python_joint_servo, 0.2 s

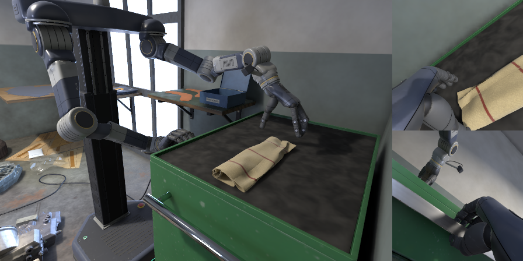R joints 2 34 -106 61 -73 -96 123, 507 41 912, 97 0 -26, 26 0 97, 18, tips 16 38 123, 21 70 125, 4 71 125, -13 70 122, -27 68 109. L joints 15 76 -57 42 44 -62 23, 750 164 1020, 3 -6 -100, -100 -1 -3, 96, tips 15 10 123, 21 -103 125, 4 -104 125, -13 -104 122, -27 -99 105. Torso joints 628. Base. Camera 964 -471 1233, -62 71 -34, 75 67 3
right.servo_j([0.036, 0.602, -1.846, 1.060, -1.269, -1.671, 2.142])
right.gripper.move(0.018)
right.move_thumb(0.016, 0.038, 0.123)
right.move_index(0.021, 0.070, 0.125)
right.move_middle(0.004, 0.071, 0.125)
right.move_ring(-0.013, 0.070, 0.122)
right.move_little(-0.027, 0.068, 0.109)
left.servo_j([0.264, 1.318, -0.994, 0.729, 0.770, -1.078, 0.397])
left.gripper.move(0.096)
left.move_thumb(0.015, 0.010, 0.123)
left.move_index(0.021, -0.103, 0.125)
left.move_middle(0.004, -0.104, 0.125)
left.move_ring(-0.013, -0.104, 0.122)
left.move_little(-0.027, -0.099, 0.105)
torso.move(0.628)
base.move(0.000, 0.000, 0.000)

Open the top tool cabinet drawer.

right.servo_j([0.065, 0.574, -1.881, 1.112, -1.293, -1.706, 2.110])
right.gripper.move(0.003)
right.move_thumb(0.020, 0.070, 0.106)
right.move_index(0.021, 0.050, 0.119)
right.move_middle(0.004, 0.059, 0.121)
right.move_ring(-0.012, 0.064, 0.121)
right.move_little(-0.027, 0.067, 0.109)
left.servo_j([0.270, 1.316, -0.996, 0.744, 0.767, -1.084, 0.404])
left.move_thumb(0.015, 0.010, 0.124)
left.move_index(0.021, -0.104, 0.125)
left.move_ring(-0.012, -0.105, 0.122)
left.move_little(-0.028, -0.102, 0.103)
